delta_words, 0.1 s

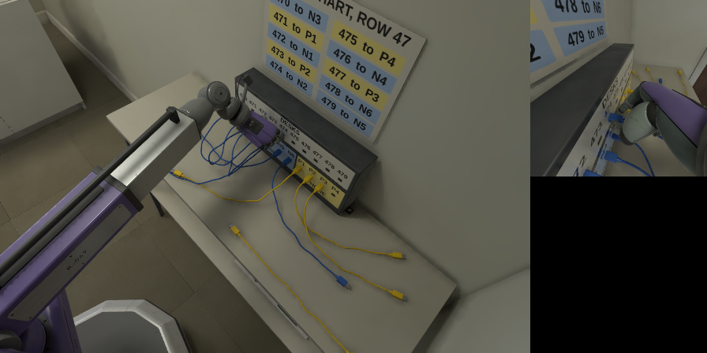R 75 712 638, 45 78 44, 68 1 -73, 0, tips 14 39 120, 16 62 122, 7 32 70, -8 29 64, -17 31 56. Base. Camera 873, 4 82 56, 100 -5 0

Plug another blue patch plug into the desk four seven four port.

R right 5 down 2 away 10 ccw 1t506528485i507465485m500500500r500499500l500500500 B500500500
